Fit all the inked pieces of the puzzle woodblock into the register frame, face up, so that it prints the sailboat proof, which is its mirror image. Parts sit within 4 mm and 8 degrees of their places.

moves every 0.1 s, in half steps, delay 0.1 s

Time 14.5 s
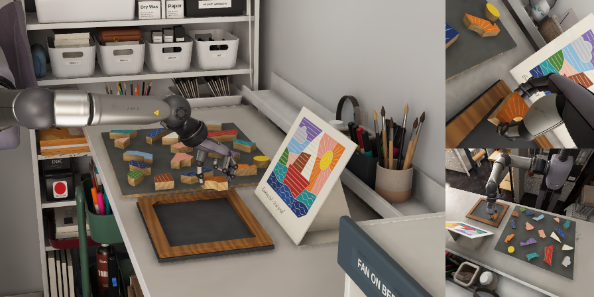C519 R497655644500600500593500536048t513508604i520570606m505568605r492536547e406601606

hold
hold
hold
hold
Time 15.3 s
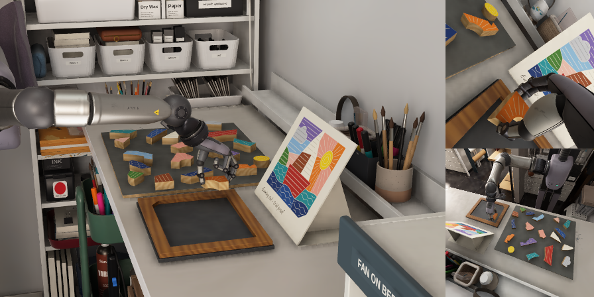C519 R497654643500600500593500536048t513508604i520570606m505568605r492536547e407601606

R502528500
R500524502
R500518502
R498514502
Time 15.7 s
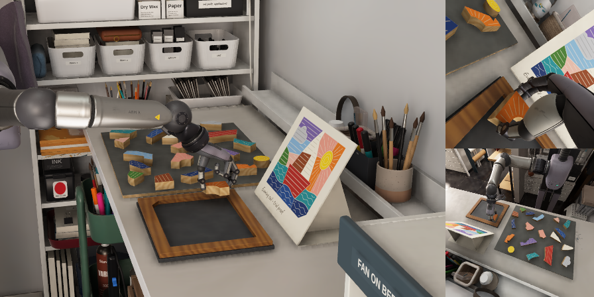C519 R497658643501600499593500536048t513508604i520570606m505568605r492536547e408602606

R500512500
R498514500
R498514502
R498514502
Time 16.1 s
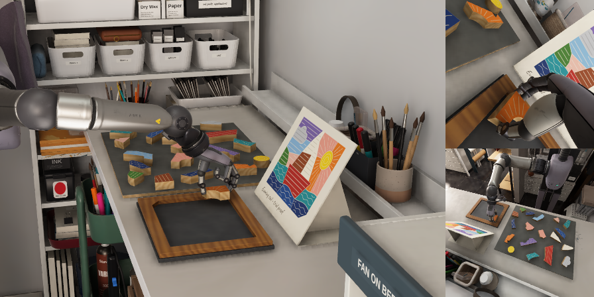C519 R497661643501600499593500536048t513508604i520570606m505568605r492536547e408602606

hold
R501504504
R501502504
hold
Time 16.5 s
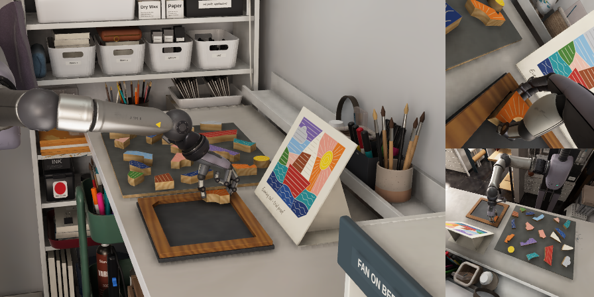C519 R497663643501600499593500536048t513508604i520570606m505568605r492536547e409603607

R498500502
hold
hold
Rt500506500i500497500m500497500
Rt500501500i500499500m500499500
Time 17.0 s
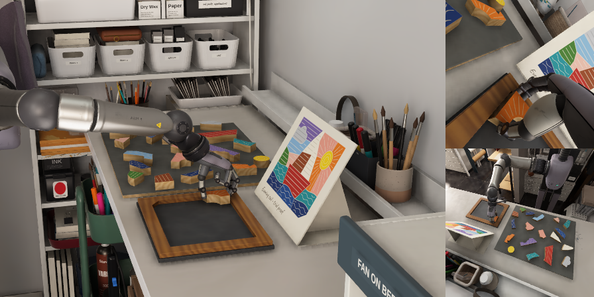C519 R498663643501600499593500536048t513508604i520570606m505568605r492536547e409603607

Rt500499500i500502500m500501500
Rt500498500i500503500m500503500
Rt500497500i500504500m500504500
Rt500496500i500504500m500504500
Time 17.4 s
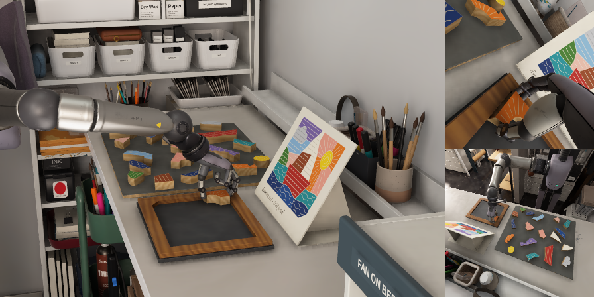C519 R498663643501600499593500536053t513506605i520572606m505570605r492536547e409603607

Rt500497500i500502500m500504500r500499503
Rt500499500i500501500r500499504
Rr500499504
Rr500499505
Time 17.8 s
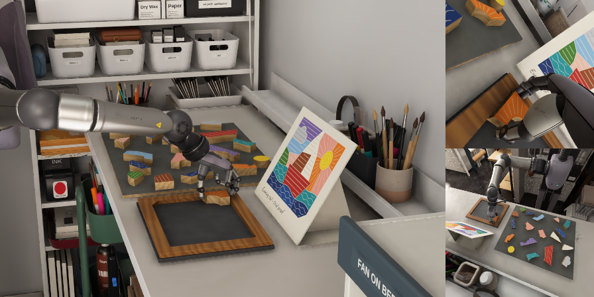C519 R498663643501600499593500536059t513503605i520575606m505575605r492535550e409603607

Rr500499505
hold
hold
R498484502t500504500i500496500m500496500
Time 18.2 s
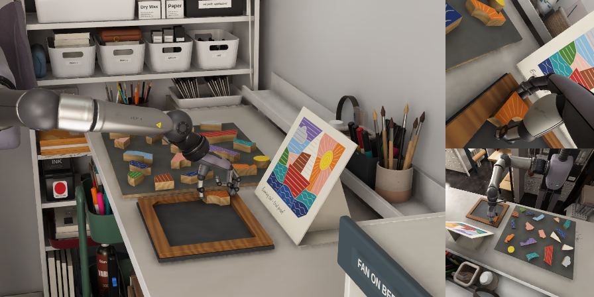C519 R498663643501600499593500536059t512503605i520575606m505575605r492534555e409603607

R499468504
R501454508t500502500i500501500m500499500
R507450517500502500500t500507500i500498500m500497500r500500499
R518448542500508500500t500502500i500499500m500499500r500500501
